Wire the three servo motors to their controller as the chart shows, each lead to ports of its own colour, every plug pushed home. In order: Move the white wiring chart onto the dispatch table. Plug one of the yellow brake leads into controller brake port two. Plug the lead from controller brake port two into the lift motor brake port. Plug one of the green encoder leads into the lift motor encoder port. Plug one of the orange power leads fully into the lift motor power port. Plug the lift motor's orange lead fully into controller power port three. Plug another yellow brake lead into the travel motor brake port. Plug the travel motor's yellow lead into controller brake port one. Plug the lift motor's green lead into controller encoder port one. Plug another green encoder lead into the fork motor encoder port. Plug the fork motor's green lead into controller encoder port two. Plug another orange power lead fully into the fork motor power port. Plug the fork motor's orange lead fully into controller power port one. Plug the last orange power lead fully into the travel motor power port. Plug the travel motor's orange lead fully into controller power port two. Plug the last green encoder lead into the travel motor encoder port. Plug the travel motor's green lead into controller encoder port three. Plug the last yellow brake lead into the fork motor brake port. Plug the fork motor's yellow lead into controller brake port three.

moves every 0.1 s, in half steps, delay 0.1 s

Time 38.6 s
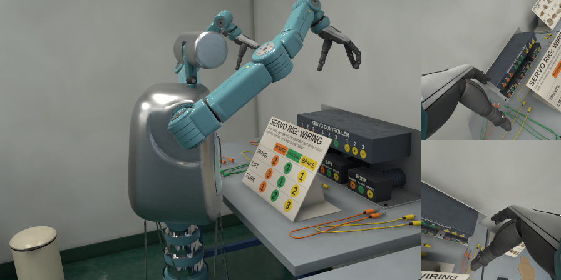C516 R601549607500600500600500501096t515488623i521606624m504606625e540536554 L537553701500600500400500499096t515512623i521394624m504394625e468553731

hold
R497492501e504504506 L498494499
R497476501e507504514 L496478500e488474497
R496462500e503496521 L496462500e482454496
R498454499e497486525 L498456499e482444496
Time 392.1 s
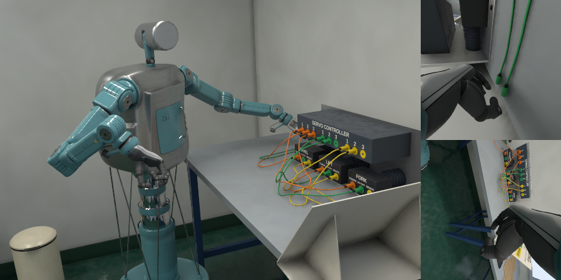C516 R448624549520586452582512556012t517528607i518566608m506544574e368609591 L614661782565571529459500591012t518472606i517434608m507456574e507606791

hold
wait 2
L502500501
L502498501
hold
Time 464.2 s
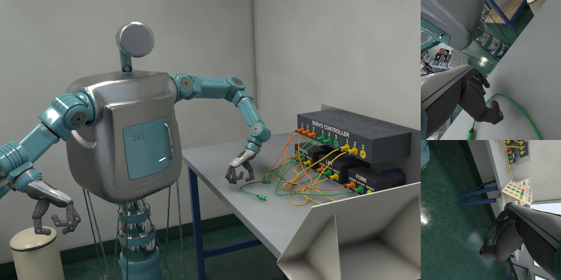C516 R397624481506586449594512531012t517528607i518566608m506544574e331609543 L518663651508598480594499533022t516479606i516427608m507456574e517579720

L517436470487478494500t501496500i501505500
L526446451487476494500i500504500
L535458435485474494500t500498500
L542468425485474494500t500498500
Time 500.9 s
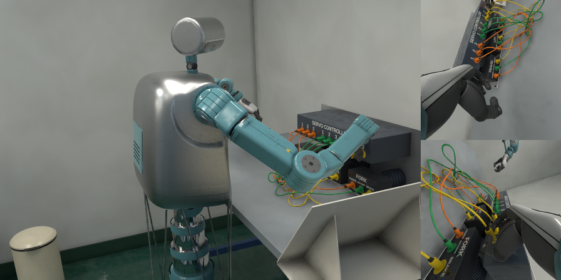C516 R618630609540584536468476592003t518533606i518558608m507545562e555610527 L537625731512597522412500547012t518472606i518434608m507456574e441568739

Rt499504498
R502500499499500503500
R509502501496494512500
R515502505493488520500
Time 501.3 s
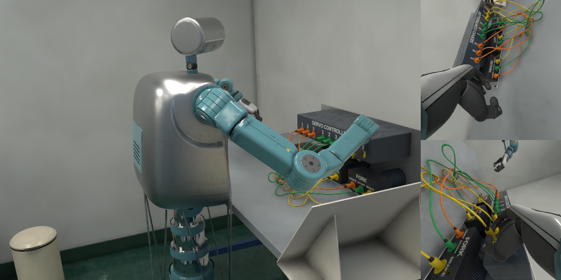C516 R618630608538585536468476592003t518533606i518558608m507545562e556610527 L537625731512597522412500547012t518472606i518434608m507456574e441568739

R521500509494490517500
R519498510497494508500
R513498506
Rt500506498i501492496
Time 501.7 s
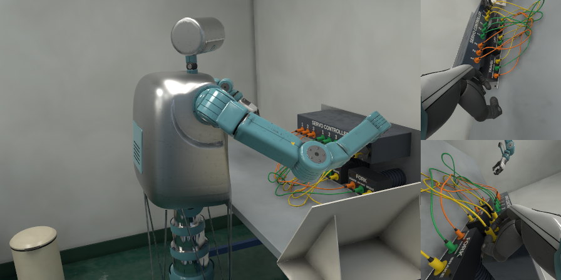C516 R621630610527590535464476590003t518533606i519558608m507545562e561606534 L537625731512597522412500547012t518472606i518434608m507456574e441568739

Rt500507497i502491495
R504500500t500508496i502490494
Rt500509496i502489494
Rt500511495i502488493
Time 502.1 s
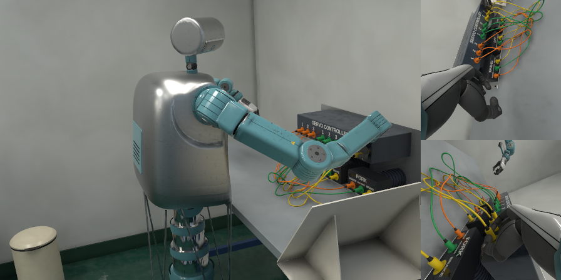C516 R621630610528590535464476590003t519533606i519558608m507545562e562605535 L537625731512597522412500547012t518472606i518434608m507456574e441568739

Rt500513494i503486491
R509500501500496500500t500515492i503484490
R514498503501492497500t500516492
R519498503501490497500
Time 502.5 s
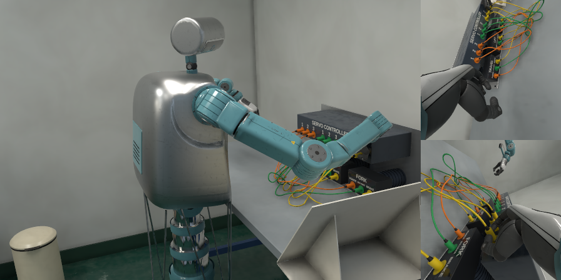C516 R621630610527590535462476589003t519534606i518558608m507545562e562605535 L537625731512597522412500547012t518472606i518434608m507456574e441568739

R519498503501492497500i504483489
R516498502501496497500
R512498502
hold
